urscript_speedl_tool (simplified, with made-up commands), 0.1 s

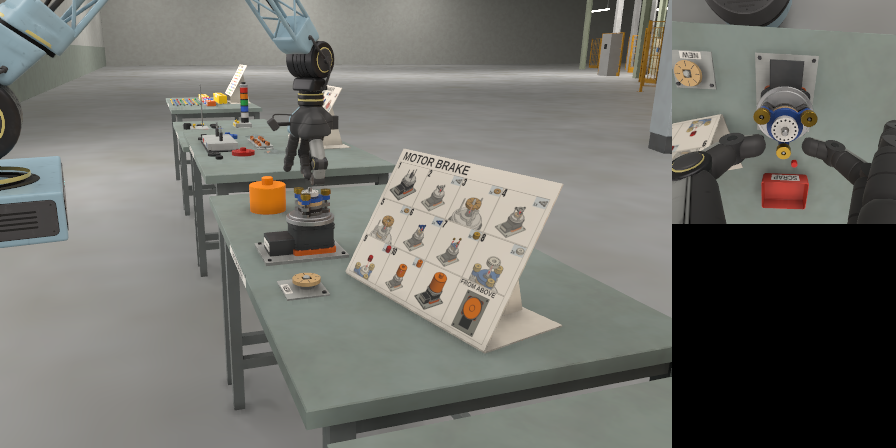R -57 297 1377, 0 100 0, -30 0 95, 43, tips 0 -34 158, 30 125 157, 0 32 160, -30 124 157. Base. Camera 472, 0 28 96, 100 0 0

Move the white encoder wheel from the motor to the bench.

speedl(in_tool([0.006, -0.002, 0.070, 0.00, 0.00, 0.00]), a=5)
rq_move(183)
set_thumb([0.000, 0.000, 0.000])
set_index([0.000, 0.000, 0.000])
set_middle([0.000, 0.000, 0.000])
set_ring([0.000, 0.000, 0.000])
set_base([0.000, 0.000, 0.00])
